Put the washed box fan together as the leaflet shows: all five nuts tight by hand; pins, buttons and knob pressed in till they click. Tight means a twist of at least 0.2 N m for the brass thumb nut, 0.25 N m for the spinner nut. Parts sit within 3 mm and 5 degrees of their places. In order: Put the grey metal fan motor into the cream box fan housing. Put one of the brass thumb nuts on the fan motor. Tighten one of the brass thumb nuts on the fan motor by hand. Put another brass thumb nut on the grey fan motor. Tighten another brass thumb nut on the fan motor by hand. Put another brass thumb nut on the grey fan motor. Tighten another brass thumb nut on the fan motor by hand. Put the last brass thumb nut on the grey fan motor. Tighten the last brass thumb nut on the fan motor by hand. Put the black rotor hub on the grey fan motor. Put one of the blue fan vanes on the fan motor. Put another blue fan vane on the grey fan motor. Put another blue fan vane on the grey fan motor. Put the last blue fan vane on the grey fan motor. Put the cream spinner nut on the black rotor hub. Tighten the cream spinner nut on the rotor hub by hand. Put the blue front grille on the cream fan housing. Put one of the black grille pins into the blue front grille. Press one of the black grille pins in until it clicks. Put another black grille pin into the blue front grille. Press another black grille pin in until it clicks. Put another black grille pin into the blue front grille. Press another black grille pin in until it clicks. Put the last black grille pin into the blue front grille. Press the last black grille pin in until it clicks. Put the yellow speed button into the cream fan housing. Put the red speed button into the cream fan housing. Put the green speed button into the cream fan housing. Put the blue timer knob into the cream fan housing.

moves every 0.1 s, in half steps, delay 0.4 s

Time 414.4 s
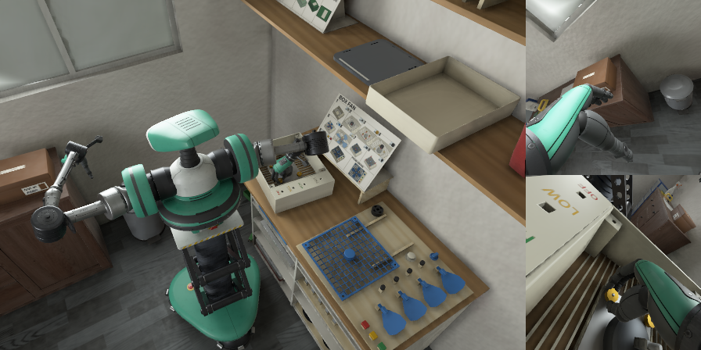C548 R521866567500600499406499465015t514532623i524560624m505565625r490541557l479540552e551759524 L303795522500600499576500435096t515512623i521394624m504394625r487393622l472396602e324749421

R498498504500510500500m498482492r500502499l500501500
R498498504502510500500
R498498504502510500500
R498498504500510500500
R498498504500510500500
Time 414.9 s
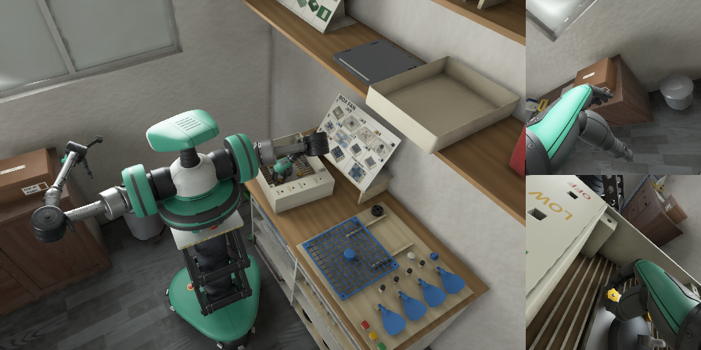C548 R521866567500600499404500473015t514532623i524560624m507565625r490542556l478542551e551758522 L303795522500600499576500435096t515512623i521394624m504394625r487393622l472396602e324749421

R498500504500510500500
R500500500500498500500
hold
hold
R498500502500500500500
